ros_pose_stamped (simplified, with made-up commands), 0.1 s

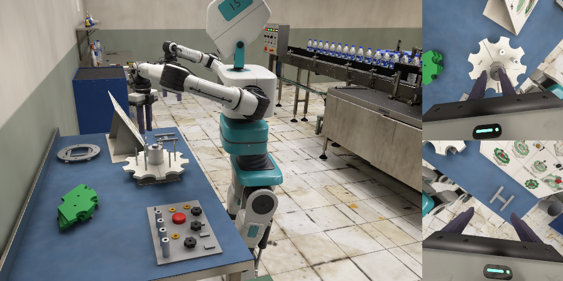R 360 -380 259, 0 0 -100, 66 -75 0, 108. L 469 19 215, 0 0 -100, -61 -79 0, 34. Base. Camera 324 1375 699, -9 -92 -37, -100 10 1
right_pose: {position: {x: 0.3597, y: -0.3798, z: 0.2587}, orientation: {x: 0.937, y: 0.350, z: 0.000, w: 0.000}}
right_gripper: {position: 0.1080}
left_pose: {position: {x: 0.4691, y: 0.0195, z: 0.2152}, orientation: {x: 0.946, y: -0.324, z: 0.002, w: 0.000}}
left_gripper: {position: 0.0337}
base: {forward: 0.0000, left: 0.0000, turn_left: 0.000}

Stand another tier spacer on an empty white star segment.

right_pose: {position: {x: 0.3597, y: -0.3796, z: 0.2586}, orientation: {x: 0.937, y: 0.350, z: 0.000, w: 0.001}}
left_pose: {position: {x: 0.4573, y: 0.0835, z: 0.2192}, orientation: {x: 0.945, y: -0.328, z: -0.003, w: 0.002}}
base: {forward: -0.0002, left: 0.0000, turn_left: 0.000}
